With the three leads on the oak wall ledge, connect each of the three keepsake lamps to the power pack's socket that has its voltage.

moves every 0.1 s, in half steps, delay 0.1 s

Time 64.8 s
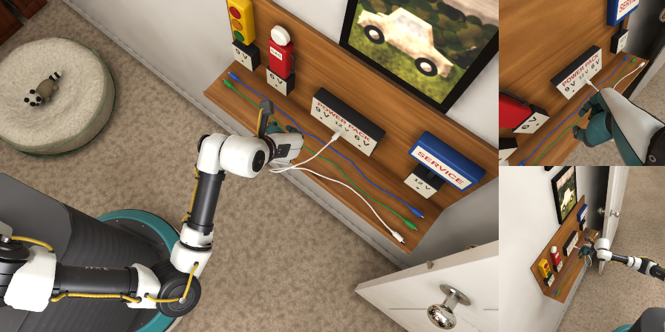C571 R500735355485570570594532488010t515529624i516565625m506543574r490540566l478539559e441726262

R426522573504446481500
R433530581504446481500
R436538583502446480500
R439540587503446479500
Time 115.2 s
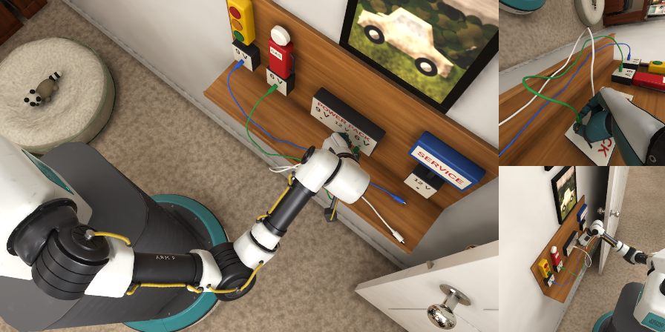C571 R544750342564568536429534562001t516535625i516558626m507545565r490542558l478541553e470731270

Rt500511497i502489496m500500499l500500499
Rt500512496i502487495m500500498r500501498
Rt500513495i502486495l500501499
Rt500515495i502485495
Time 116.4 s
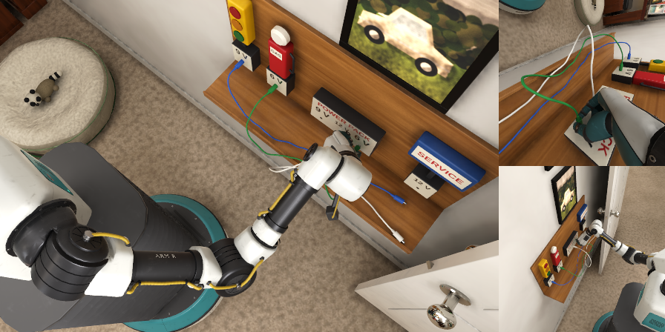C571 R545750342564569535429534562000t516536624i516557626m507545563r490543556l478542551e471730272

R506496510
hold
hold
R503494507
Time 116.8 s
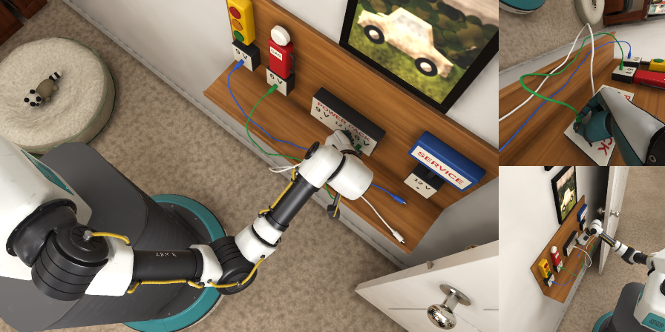C571 R546750343564569535429534562000t516536624i516557626m507545563r490543556l478542551e471730273

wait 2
R499494504
R496494501t499518494i503482493
R496494499t500506498i501494498
R494494499t501499500i500501500
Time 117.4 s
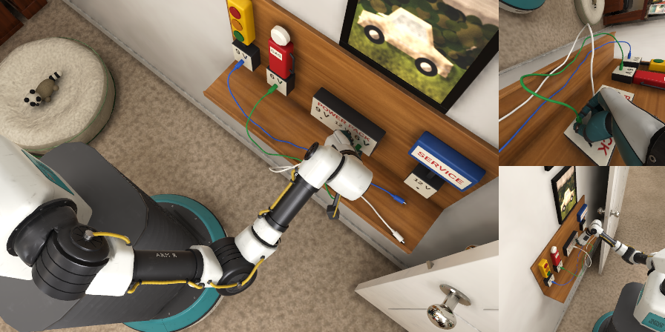C571 R546750343564568535429534562001t515535625i516557626m507545563r490543556l478542551e471730272

R494492499t501497500i500503500
R492490498t500496500i499505500
R487486493t499490499i499511499m500500502r500498504l501498503
R480480487t499492500m500499507r500499503l500499503
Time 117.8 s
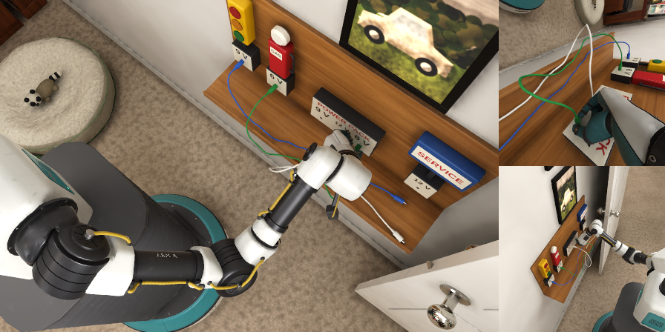C571 R545749342564568536429534562009t516530625i515563626m507545564r490542557l478542552e471730271

R468462477500504500500t499495500i500506500m500499505r500498507l501498505
R459448464502512500500l500499502
R465448447504528501500t500501500i500499500m499499504r500500504l500500502
R479456438508546500500r500500502l500500502
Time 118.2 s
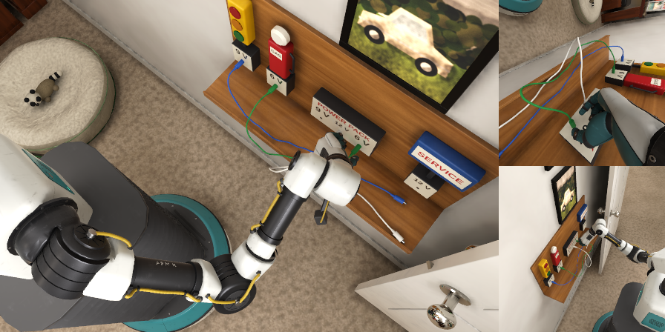C571 R539742337566568532433534566017t515525625i515569626m507544569r490540563l478540556e470730263

R492468437510556500500r500500502
R500476443510556500500t500494500i500506500m500500502
R508486453509556498500t500482500i500518500m500501502r500500502l501500502
R515496458509558498500t500471500i500529500
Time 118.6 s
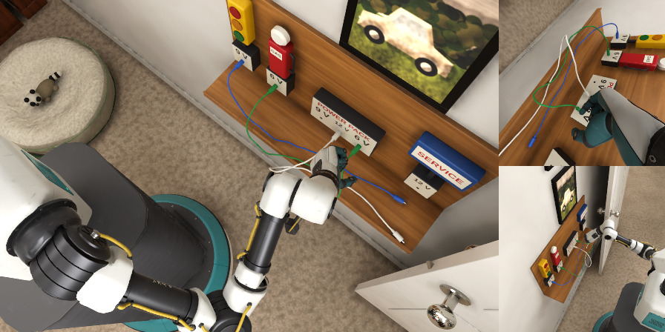C571 R539736322575566507467528590024t515520625i515575625m506543573r490541565l478540558e467727243

R521510468511558498500t500468498i500531498
R528520476511558498500t500478498l500499501
R537532482508558500500
R541540489508560500500
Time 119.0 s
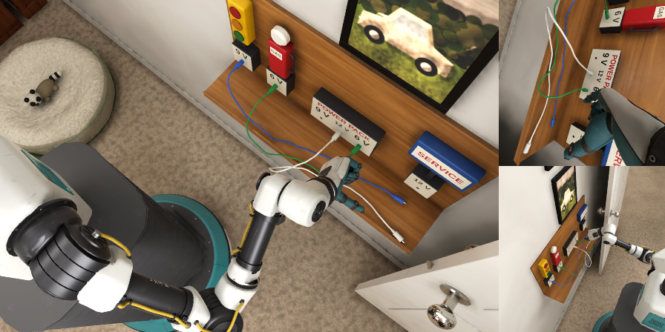C571 R544739316573566485500522598070t515489623i515605624m506543574r490541566l479539560e463732246

R546550494509560498500
R548556498509558498500
R551558501506554499500
R551560503506548499500
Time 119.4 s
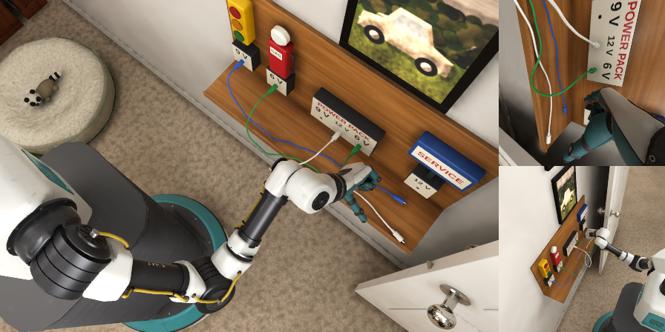C571 R554751313560568459543516589072t515488623i515606623m506543574r490541566l478539560e458740268

R548560507504534499500
R543554510502522498500
R533540509500512498500
R519526506500506498500
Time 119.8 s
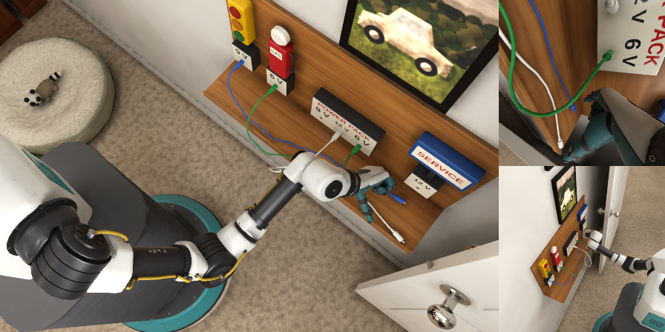C571 R563762314552569450559514580071t515488623i515606623m506543574r490541566l478539560e459739278

R507512504
hold
hold
hold
hold
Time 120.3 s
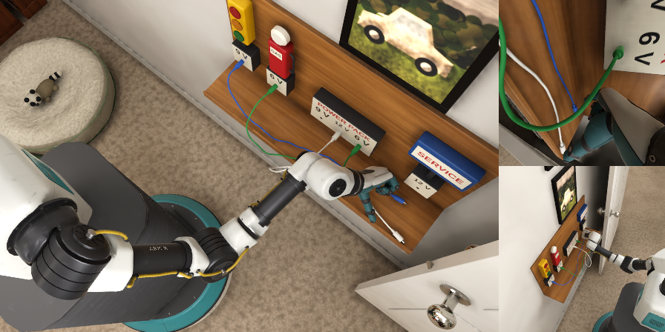C571 R564764315552569450559513579071t515488623i515606623m506543574r490541566l478539560e460739280

hold
R508500490
R517508479
R519516478
R510522484
R499520487
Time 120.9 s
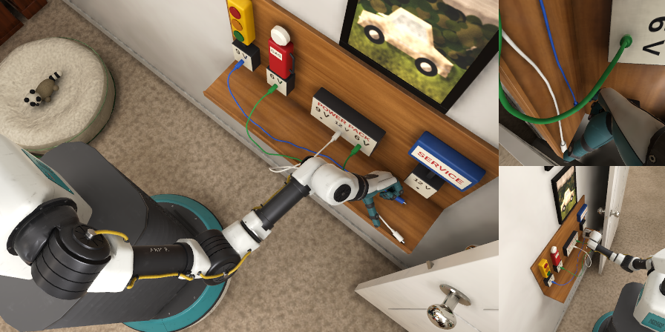C571 R568767311552569450559513579071t515488623i515606623m506543574r490541566l478539560e461738278

R487514485
R478504479
R475500474
R474496472
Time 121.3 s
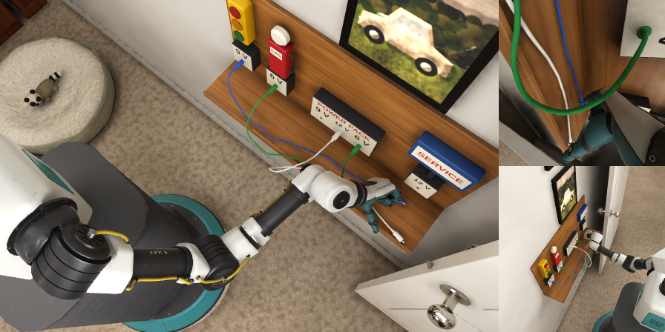C571 R566770308552569450559513579072t515488623i515606623m506543574r490541566l478539560e459740272

R475492474
R485482484
R494472499t500505501i500490502
R502476517503502497500t500511501i500481502
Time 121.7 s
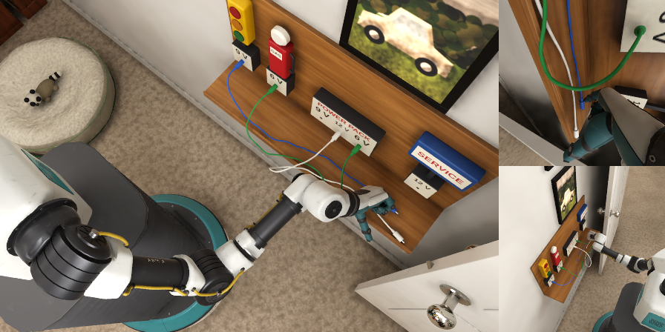C571 R562769304552569450559513579072t515488623i515606623m506543574r490541566l478539560e457741267

R505486532505502495500t500515501
R506496538508502493500t500513500i500487500
R504496538510504492500t500512500i500488500
R504496538510504492500t500513500i500488500
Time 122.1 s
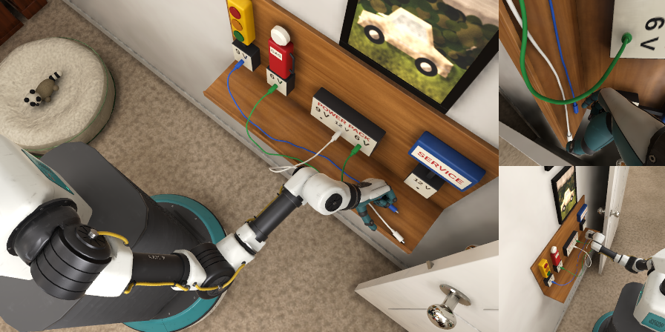C571 R563766309553569451560509579048t515502624i515587625m506543574r490541566l478539560e458741272

R504496538510502494500t500513500i500488500
R504496530507502495500t500511500i500488500
R500496518t500510500i500495500
R498498508503502497500t500509500i500495500
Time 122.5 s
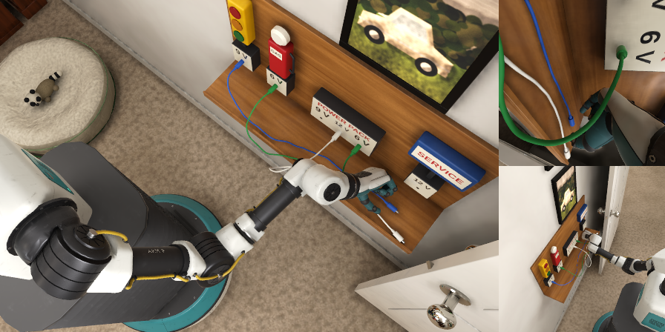C571 R565766316555570454562501578026t515517624i515572625m506543574r490541566l478539560e457740278

R497496503500500498500t500499500i500497500
Rt501503499i501490498m500500499r500500498l501501498
Rt500501500i500498500m500500501r500499500l501500500
R498496500t500507499i500496499m500500499r500500499l500500499
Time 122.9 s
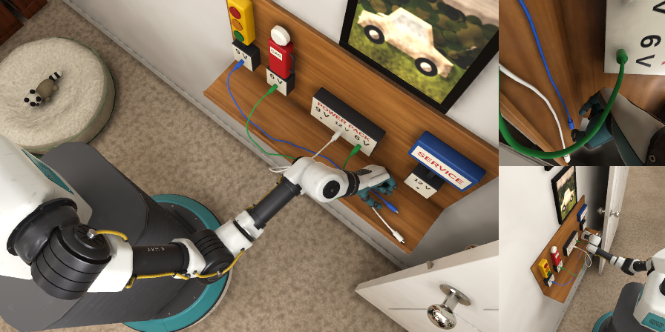C571 R565766317556570455563500578018t515522624i516566625m506543574r490541566l479539560e457740279

Rt499503501i499504501m500500501r500500501l500500501
Rt500502500i500499500
R503498497500504498500t500501500i500502500
R515502489500510498500t500501500
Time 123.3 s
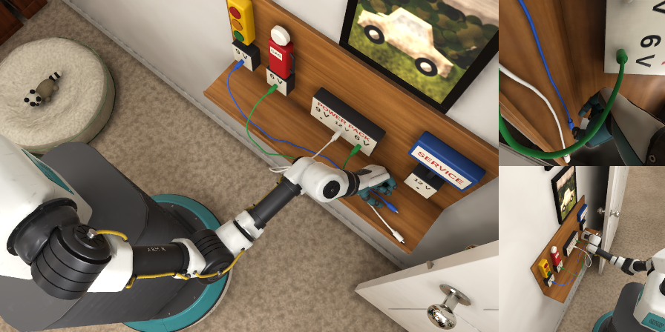C571 R565766317556570455563500578013t515527624i515565625m506543574r490540566l479539559e457740279

R521508486500514500500i499501500
R522514484500514500500
R515518489500510500500
R506520493
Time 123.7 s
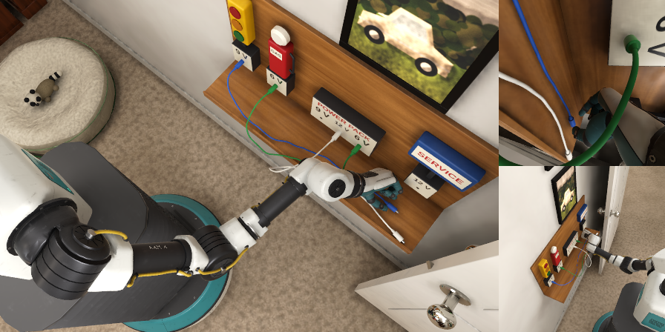C571 R569769314552570450570500572012t515527624i515566625m506543574r490541566l479539560e460738282

R501516496
R498510500
R498504500
hold
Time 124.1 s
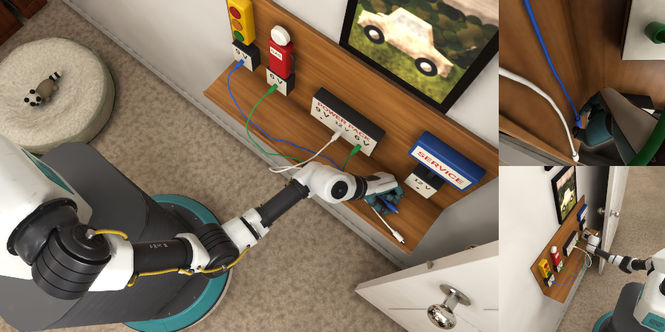C571 R570773314551569449570500571012t515528624i515566625m506543574r490541566l479539560e460738282

hold
R498498500
Rt501505500i500496500
hold
Rt501506500i501496500
